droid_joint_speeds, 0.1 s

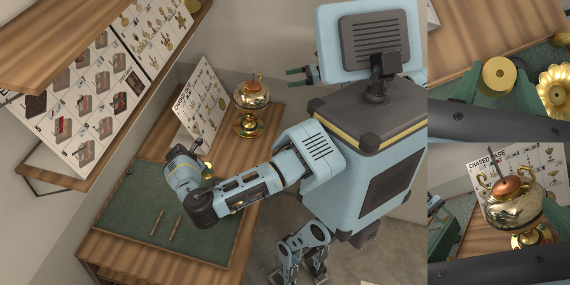R joints 33 36 -24 123 67 -50 -1, 462 -95 324, 53 81 -25, 79 -58 -20, 110. L joints 28 75 -38 97 111 -65 -81, 369 388 116, 7 -60 -80, -99 -11 0, 43. Torso joints 518. Base. Camera -439 818 1274, 58 -34 -74, -51 -86 -1

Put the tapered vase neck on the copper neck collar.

[0.00, 0.00, 0.00, 0.00, 0.00, 0.00, 0.00, 0.00, 0.12, 0.15, 0.09, 0.33, 0.03, -0.07, 0.35, 0.70, 0.000, 0.000, 0.000, 0.00]
